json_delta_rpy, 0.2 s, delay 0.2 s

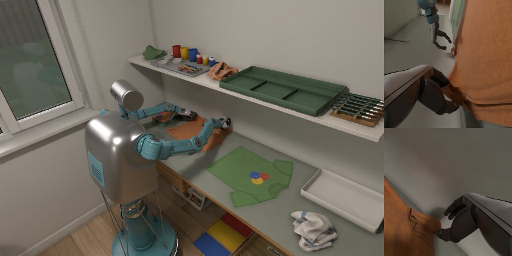R 799 -90 860, 48 4 -87, 87 7 49, 36, tips 15 21 124, 21 73 126, 4 72 125. L 750 219 855, 68 2 -73, -34 90 -28, 36, tips 15 -21 124, 21 -72 125, 4 -72 125. Base. Camera -425 -1174 1875, 54 66 -52, 73 -68 -9

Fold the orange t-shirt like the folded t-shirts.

{"right": {"position": {"x": -13.2, "y": 1.4, "z": 18.6}, "rotation": {"roll": -0.1, "pitch": 1.5, "yaw": 0.0}, "grip": 0.36, "thumb": {"thumb_x": -0.1, "thumb_y": 1.2, "thumb_z": 0.0}}, "left": {"position": {"x": -19.0, "y": 1.6, "z": 16.4}, "rotation": {"roll": -2.4, "pitch": 2.6, "yaw": 3.2}, "thumb": {"thumb_x": 0.1, "thumb_y": -1.3, "thumb_z": 0.0}}}
